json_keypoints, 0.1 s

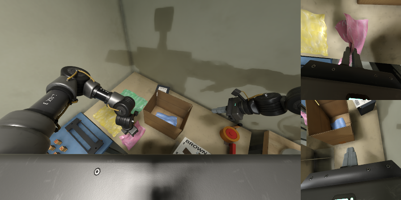R 388 -364 278, 29 50 -82, 87 -50 0, 0. L 323 127 102, 0 0 -100, -67 -74 0, 8. Base. Head 0 56. Camera 121 -1 784, 56 0 -83, 0 -100 0
{"right": {"points": [353.6, -424.4, 376.2, 379.7, -359.4, 278.2, 397.0, -369.4, 278.2]}, "left": {"points": [322.5, 127.0, 222.1, 313.1, 116.4, 102.1, 332.0, 137.3, 102.1]}, "base": [0.0, 0.0, 0.000], "head": [0.001, 0.977]}

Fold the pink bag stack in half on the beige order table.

{"right": {"points": [353.7, -424.3, 376.2, 379.7, -359.2, 278.2, 397.1, -369.3, 278.2]}, "left": {"points": [336.2, 144.6, 201.1, 327.7, 135.5, 81.1, 344.9, 153.6, 81.1]}, "head": [0.004, 0.978]}
